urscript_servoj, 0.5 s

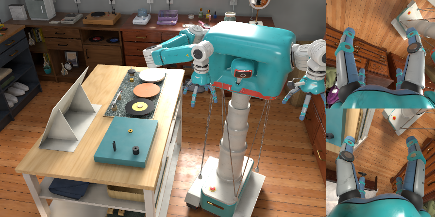R joints 84 33 -50 100 92 -111 -7, 412 -77 320, 0 0 -100, 0 100 0, 126, tips 0 -73 123, 72 0 123, 0 72 123, -72 0 123. L joints 77 75 -40 106 -73 115 -36, 403 335 395, 0 0 -100, 0 -100 0, 126, tips 0 73 123, 73 0 123, 0 -73 123, -73 0 123. Torso joints 473. Base. Camera 1413 337 1026, -70 -42 -58, -50 87 -3
servoj([1.4677, 0.5697, -0.8765, 1.7438, 1.6058, -1.9450, -0.1151]) # right
rq_move(0) # right
set_thumb([0.000, -0.073, 0.123]) # right
set_index([0.072, 0.000, 0.123]) # right
set_middle([0.000, 0.072, 0.123]) # right
set_ring([-0.072, 0.000, 0.123]) # right
servoj([1.3443, 1.3036, -0.6986, 1.8569, -1.2814, 2.0129, -0.6269]) # left
rq_move(0) # left
set_thumb([0.000, 0.073, 0.123]) # left
set_index([0.073, 0.000, 0.123]) # left
set_middle([0.000, -0.073, 0.123]) # left
set_ring([-0.073, 0.000, 0.123]) # left
set_torso([0.473])
set_base([0.000, 0.000, 0.0000])

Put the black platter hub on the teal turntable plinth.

servoj([1.4680, 0.5695, -0.8765, 1.7418, 1.6053, -1.9450, -0.1166]) # right
servoj([1.3439, 1.3036, -0.6987, 1.8550, -1.2824, 2.0131, -0.6293]) # left
set_base([-0.001, 0.001, -0.0231])
